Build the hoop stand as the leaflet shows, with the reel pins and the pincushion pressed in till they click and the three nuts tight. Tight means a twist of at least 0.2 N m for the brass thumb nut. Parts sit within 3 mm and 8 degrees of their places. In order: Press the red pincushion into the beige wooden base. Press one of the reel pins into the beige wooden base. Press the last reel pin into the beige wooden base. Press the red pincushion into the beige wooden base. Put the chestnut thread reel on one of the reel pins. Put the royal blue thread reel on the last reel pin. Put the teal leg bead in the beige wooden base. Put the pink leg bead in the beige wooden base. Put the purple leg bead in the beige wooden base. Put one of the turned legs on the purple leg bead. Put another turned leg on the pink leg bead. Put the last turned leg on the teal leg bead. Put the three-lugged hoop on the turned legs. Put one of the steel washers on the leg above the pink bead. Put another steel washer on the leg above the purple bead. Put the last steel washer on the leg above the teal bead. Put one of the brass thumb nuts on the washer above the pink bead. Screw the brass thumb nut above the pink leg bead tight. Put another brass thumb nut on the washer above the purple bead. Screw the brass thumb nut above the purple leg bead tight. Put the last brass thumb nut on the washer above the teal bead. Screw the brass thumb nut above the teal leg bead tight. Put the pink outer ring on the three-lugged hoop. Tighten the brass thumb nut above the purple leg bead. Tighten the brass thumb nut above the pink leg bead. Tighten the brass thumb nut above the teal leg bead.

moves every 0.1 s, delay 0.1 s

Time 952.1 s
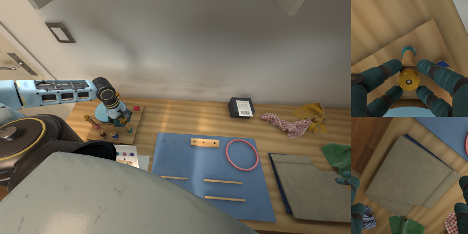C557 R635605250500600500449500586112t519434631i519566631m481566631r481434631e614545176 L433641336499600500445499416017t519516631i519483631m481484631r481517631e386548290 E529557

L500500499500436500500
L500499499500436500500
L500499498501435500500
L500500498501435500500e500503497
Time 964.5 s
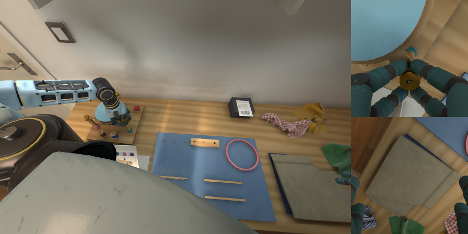C557 R635605250500600500449500586112t519434631i519566631m481566631r481434631e614544176 L435641337501600499593500535001t519508631i519490631m481492631r481508631e386548290 E529557

L500500499500502500500i500505501
L500500498500510500500t500497499i500503499m500505498r500496498
L499500498500520500500t500493496i500508496m500510495r500490495
L499500499500533500500t500492496i500509495m500512495r500488495
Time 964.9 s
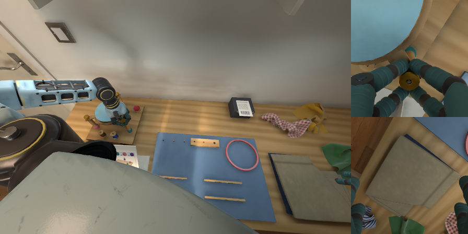C557 R635605250500600500449500586112t519434631i519566631m481566631r481434631e614544176 L435641337500600499595500532000t519507632i519491632m481492633r481508632e386548290 E529557

L499500499500542500500i500509496
L500499498500548500500t499493497i500510496m500511495r500489495
L500499498500550500500t499492497i500511495m500513494r500487494
L499500498500551500500t499492496i500513494m500514493r500485493
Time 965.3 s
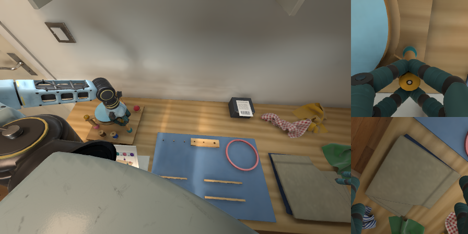C557 R635605250500600500449500586112t519434631i519566631m481566631r481434631e614544176 L434641336500600499599500485000t519504631i519492631m481495632r481506632e386547290 E529557

L499500499500551500500t500493497i500513494m500514493r500485493
L499500499500551500500r500486493e500501499
L499500498500550500500t500493497e500502499
L499500499500550500500t500495497i500511495m500511494r500488494e500502500
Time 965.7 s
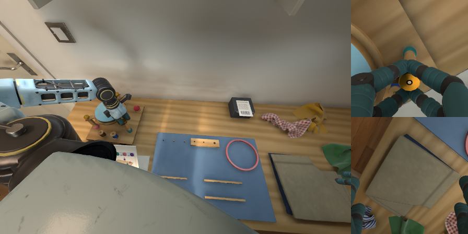C557 R635604250500600500449500586112t519434631i519566631m481566631r481434631e614544176 L434641336499600499570500429000t519502630i519493631m481497631r481504631e386546291 E529557

L499500499500550500500t500496498i500510495m500510495r500489495
L499500499500551500500
L499500499500551500500t499495498i500512494m500512494r500487493
L499499499500551500500t499496498i500511495m500511494r500488494
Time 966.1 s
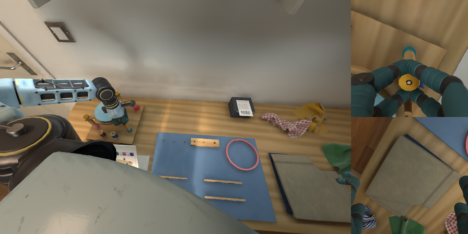C557 R635604250500600500449500586112t519434631i519566631m481566631r481434631e614544176 L433641336499600500515500401000t519500629i519494631m481497631r481505631e386546291 E529557

L499499499499550500500
L500500500500550500500
L500500500500550500500i500512494m500512494
Re500499500 L500500500500551500500r500487493e500502500
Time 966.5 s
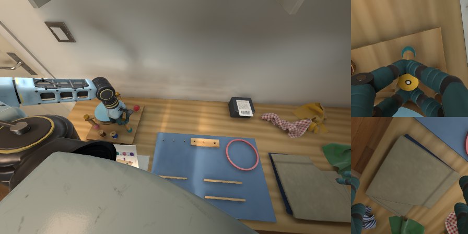C557 R635604250500600500449500586112t519434631i519566631m481566631r481434631e614544176 L433641336499600500454500411000t519501630i519493631m481497631r481505631e387546291 E529557

L499501500500551500500t500493497i500514493m500514493r500485492
L499500499500551500500
L499500498500550500500t500494497m500511494
L499500499500550500500t500494497i500511495m500509495r500486493
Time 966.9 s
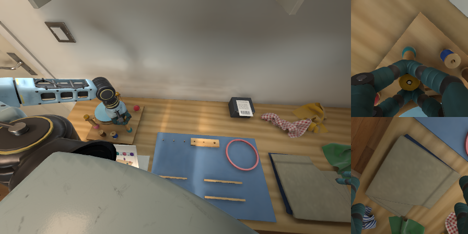C557 R635604250500600500449500586112t519434631i519566631m481566631r481434631e614544176 L433641337499600501410500456000t518502630i519494631m481499630r481506631e386546291 E529557

L500500499500550500500i500512494m500509495
L500500499500551500500i500513494m500511495r500484492
L501500499500550500500r500483492
L500500500500543500500r500484492
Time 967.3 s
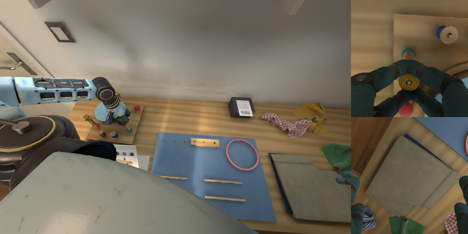C557 R635604250500600500449500586112t519434631i519566631m481566631r481434631e614544176 L433641337500600501402500518000t519502630i519494630m481499629r481506632e387545291 E529557

L500500500500533500500m500510494
L499500500500520500500t500492496i500513493m500512493r500483491
Re500499500 Lt500496498i500508496m500507496r500488494e499503498
Li500507497m500506497r500489495
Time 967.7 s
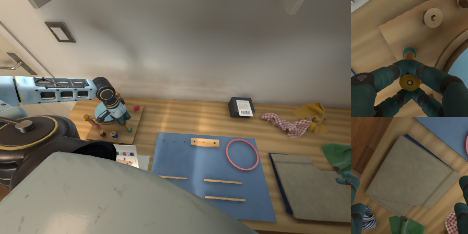C557 R635604250500600500449500586112t519434631i519566631m481566631r481434631e614544176 L433641337500600500419500559000t519502630i519494630m481499630r481506632e387545292 E529557

L500500499
Li500508496
hold
hold
Lt500501499i500504498m500502498r500494496
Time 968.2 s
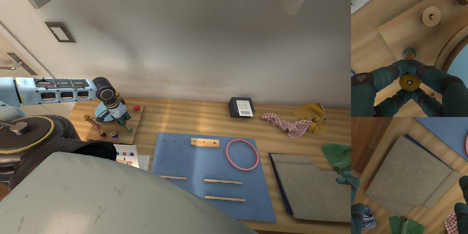C557 R635604250500600500449500586112t519434631i519566631m481566631r481434631e614544176 L434641337500600500420500560000t519502630i519494630m481498630r481506632e387546292 E529557

Lt500508501i500496500m500492501r500503499
Lt500513501i500490501m500486501r500510499
Lt500512501
Lt500509501m500491501
Lt500503500
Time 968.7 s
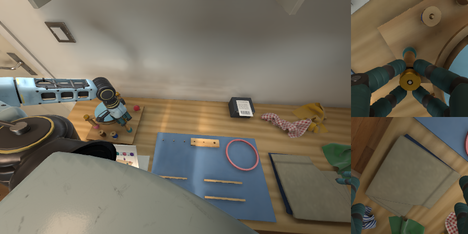C557 R635604250500600500449500586112t519434631i519566631m481566631r481434631e614544176 L434641337500600500420500560011t519514631i519487631m481487631r481513631e387546292 E529557

hold
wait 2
Lt500506500i500493500m500494500r500507500
hold
hold
